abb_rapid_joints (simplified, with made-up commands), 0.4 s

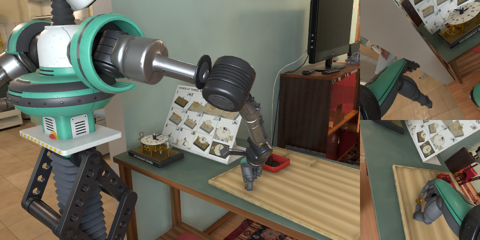R joints 57 74 -100 89 130 -18 -68, 401 -358 837, 2 1 -100, 74 67 2, 15, tips 17 26 107, 17 68 108, 6 43 74, -10 40 66, -21 39 60. L joints -57 20 37 139 45 -54 -8, 229 381 941, 0 1 -100, -100 0 0, 96, tips 15 12 123, 21 -106 124, 4 -106 125, -13 -107 122, -28 -104 102. Torso joints 396. Base. Camera -470 -890 1390, 69 66 -29, 68 -73 -5
T_ROB_R: MoveAbsJ [56.5,74.5,-100.0,89.1,130.2,-17.5,-68.0], v10, fine, tool0;
T_ROB_R: g_MoveTo 15.0;
T_ROB_R: Set_thumb [17.1,25.9,106.7];
T_ROB_R: Set_index [17.4,68.4,108.2];
T_ROB_R: Set_middle [6.5,43.4,73.8];
T_ROB_R: Set_ring [-9.8,40.3,65.8];
T_ROB_R: Set_little [-21.5,39.2,59.7];
T_ROB_L: MoveAbsJ [-56.9,20.4,36.9,138.6,45.4,-53.5,-7.8], v10, fine, tool0;
T_ROB_L: g_MoveTo 96.0;
T_ROB_L: Set_thumb [15.0,12.0,123.1];
T_ROB_L: Set_index [21.1,-105.7,124.2];
T_ROB_L: Set_middle [4.0,-106.2,125.3];
T_ROB_L: Set_ring [-12.6,-106.9,121.5];
T_ROB_L: Set_little [-28.2,-104.4,102.2];
Set_torso [395.7];
Set_base [0.0,0.0,0.0];

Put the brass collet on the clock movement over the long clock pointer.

T_ROB_R: MoveAbsJ [55.0,73.5,-99.1,87.9,131.5,-17.2,-69.7], v20, fine, tool0;
T_ROB_R: g_MoveTo 6.1;
T_ROB_R: Set_thumb [17.1,30.9,106.7];
T_ROB_R: Set_index [18.4,59.6,108.2];
T_ROB_R: Set_middle [6.5,43.4,73.9];
T_ROB_R: Set_ring [-9.8,40.4,66.0];
T_ROB_R: Set_little [-21.4,39.5,59.0];
Set_base [0.0,-0.1,0.0];
